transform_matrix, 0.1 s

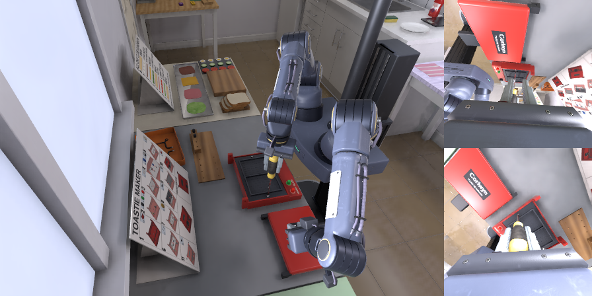R 380 265 1016, 1 2 -100, 86 -51 0, 29. L 387 484 1007, 0 -70 -71, 100 0 0, 18. Base. Camera 662 840 1691, -14 -71 -69, -98 20 -1
right matrix: 0.508 0.861 0.005 0.380 0.861 -0.508 0.018 0.265 0.018 -0.005 -1.000 1.016; gripper: 0.029
left matrix: 0.000 1.000 -0.002 0.387 0.710 -0.001 -0.704 0.484 -0.704 -0.001 -0.710 1.007; gripper: 0.018
base: 0.000 0.000 0.000

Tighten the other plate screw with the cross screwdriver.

right matrix: 0.458 0.889 0.004 0.380 0.889 -0.458 0.016 0.266 0.016 -0.004 -1.000 1.016; gripper: 0.000
